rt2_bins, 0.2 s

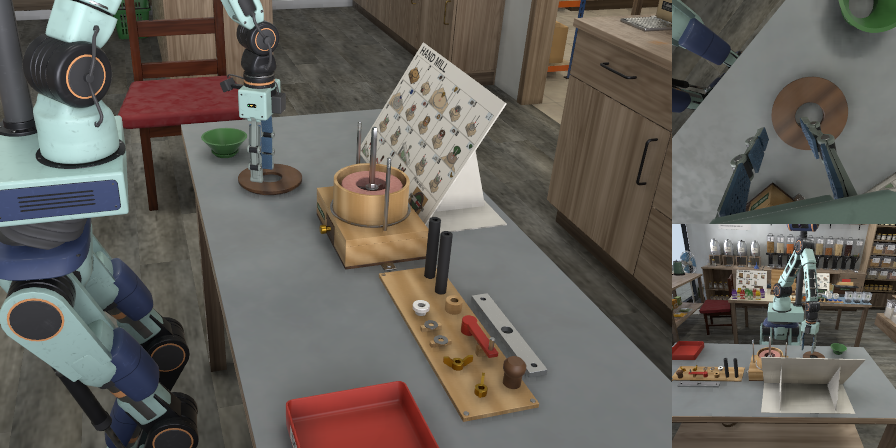R 376 167 862, 0 -1 -100, 49 87 -1, 58. Base. Camera 146 -1240 1521, 24 84 -49, 97 -26 2

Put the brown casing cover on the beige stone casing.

0 128 128 126 128 128 128 147 128 128 128
